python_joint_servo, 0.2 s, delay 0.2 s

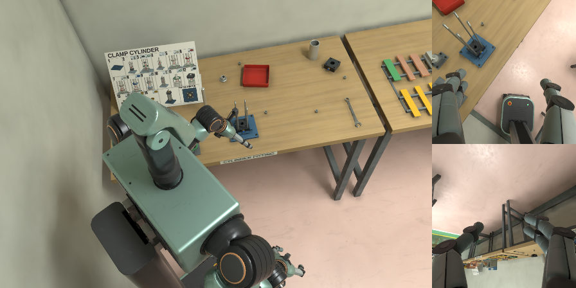R joints -46 -1 122 9 -46 -108, 283 -208 946, 51 12 -85, -23 97 0, 70, tips 0 -44 145, 12 43 147, -12 43 147. L joints -12 2 130 1 -91 94, 434 245 1089, 46 1 -89, 4 -100 1, 126, tips 0 73 146, 12 -72 147, -12 -72 147. Torso joints 943. Base. Camera -69 -425 2317, 28 47 -84, 77 -63 -9
right.servo_j([-0.795, -0.011, 2.134, 0.161, -0.801, -1.892])
right.gripper.move(0.070)
right.move_thumb(0.000, -0.044, 0.145)
right.move_index(0.012, 0.043, 0.147)
right.move_middle(-0.012, 0.043, 0.147)
left.servo_j([-0.210, 0.034, 2.277, 0.016, -1.583, 1.633])
left.gripper.move(0.126)
left.move_thumb(0.000, 0.073, 0.146)
left.move_index(0.012, -0.072, 0.147)
left.move_middle(-0.012, -0.072, 0.147)
torso.move(0.943)
base.move(0.000, 0.000, 0.000)

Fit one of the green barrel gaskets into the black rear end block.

right.move_thumb(0.000, -0.043, 0.145)
left.servo_j([-0.228, 0.226, 2.223, 0.141, -1.601, 1.948])
left.gripper.move(0.109)
left.move_thumb(0.000, 0.062, 0.146)
left.move_index(0.012, -0.064, 0.147)
left.move_middle(-0.012, -0.064, 0.147)
